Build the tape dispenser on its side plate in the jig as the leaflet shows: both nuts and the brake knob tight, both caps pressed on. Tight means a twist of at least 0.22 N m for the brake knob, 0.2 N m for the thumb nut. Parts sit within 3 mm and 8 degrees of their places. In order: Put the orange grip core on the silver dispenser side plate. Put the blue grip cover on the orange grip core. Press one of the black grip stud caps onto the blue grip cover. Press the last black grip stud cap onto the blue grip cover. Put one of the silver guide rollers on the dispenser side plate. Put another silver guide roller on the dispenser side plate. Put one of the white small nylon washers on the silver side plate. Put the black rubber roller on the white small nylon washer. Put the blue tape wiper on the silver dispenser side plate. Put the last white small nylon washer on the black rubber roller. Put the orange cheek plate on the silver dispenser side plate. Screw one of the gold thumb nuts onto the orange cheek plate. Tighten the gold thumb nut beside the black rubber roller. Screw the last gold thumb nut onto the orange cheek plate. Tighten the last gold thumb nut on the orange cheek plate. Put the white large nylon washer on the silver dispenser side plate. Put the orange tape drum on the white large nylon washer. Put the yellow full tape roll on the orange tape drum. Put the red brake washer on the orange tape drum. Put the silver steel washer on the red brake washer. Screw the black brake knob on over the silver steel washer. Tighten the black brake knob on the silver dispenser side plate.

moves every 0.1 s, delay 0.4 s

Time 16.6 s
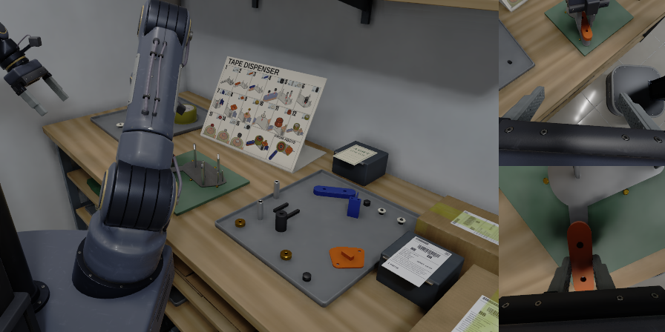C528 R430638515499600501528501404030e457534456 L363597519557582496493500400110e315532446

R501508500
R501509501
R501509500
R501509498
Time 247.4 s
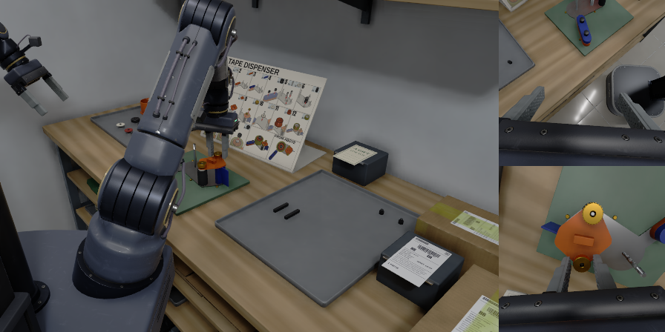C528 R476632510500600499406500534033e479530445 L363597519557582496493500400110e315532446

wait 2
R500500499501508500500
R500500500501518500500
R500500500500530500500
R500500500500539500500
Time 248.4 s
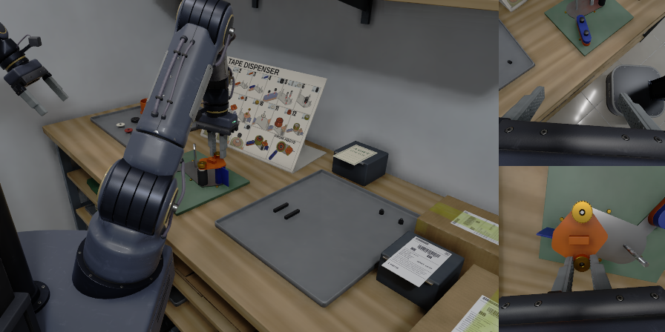C528 R476632510500600500421500562024e477529445 L363597519557582496493500400110e315532446

R500500499500543500500
R500500499500544500500e484499505
R500500499500543500500
R500500499499543500500
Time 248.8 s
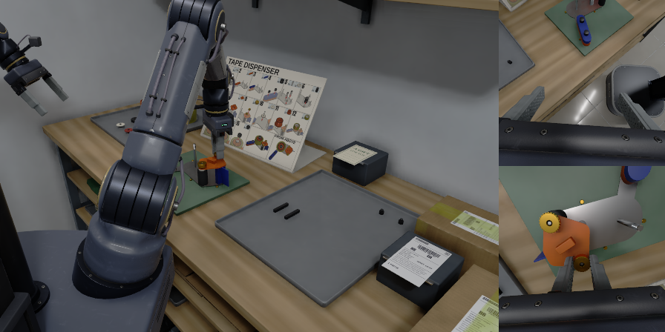C528 R476632511500600500472500596024e473528446 L363597519557582496493500400110e315532446

R500500499499543500500
R500500499500543500500
R500500499500542500500
R500500499500542500500
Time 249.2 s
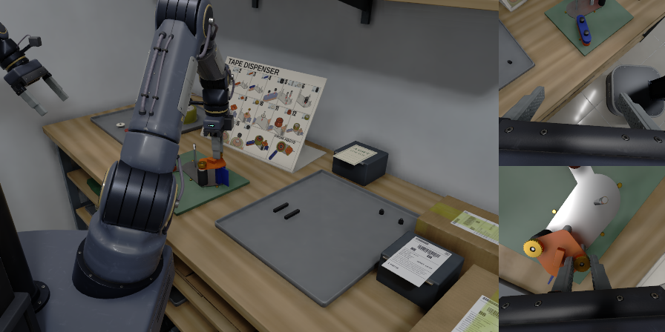C528 R476632511500600500534500594024e467528447 L363597519557582496493500400110e315532446

R500500499500543500500
R500500499500543500500e482503506
R500500499500542500500
R500500499500543500500
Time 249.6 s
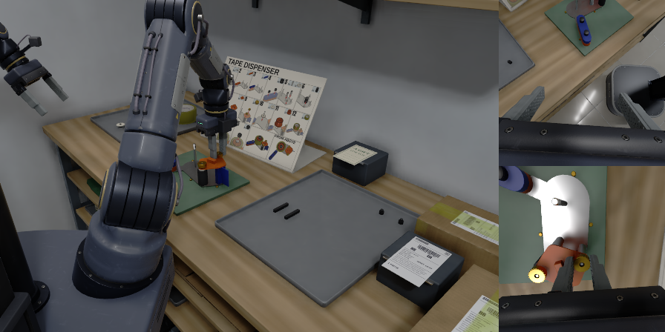C528 R477632511500600500583500556024e462527448 L363597519557582496493500400110e315532446

R500500499500543500500
R500500499500543500500
R500500499500542500500
R500500499500543500500
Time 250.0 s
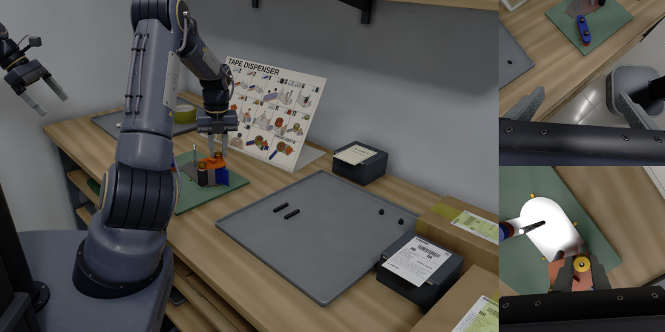C528 R477632511500600500600500498024e455528450 L363597519557582496493500400110e315532446

R500501499500543500500
R500501499500543500500e481508507
R500501499500543500500e481509508
R500501499500543500500e482509507
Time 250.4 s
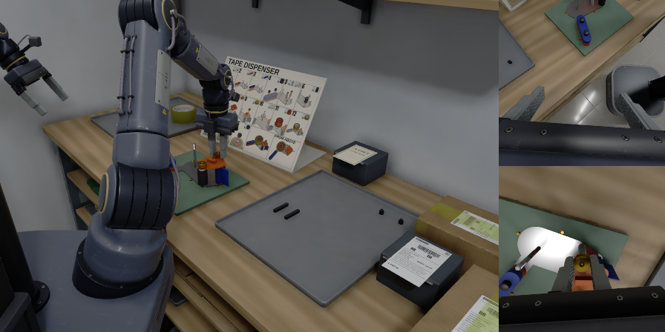C528 R477632511500600500580500440024e449529452 L363597519557582496493500400110e315532446

R500501500500542500500
R500501500500544500500
R500500500500543500500
R499500500500542500500
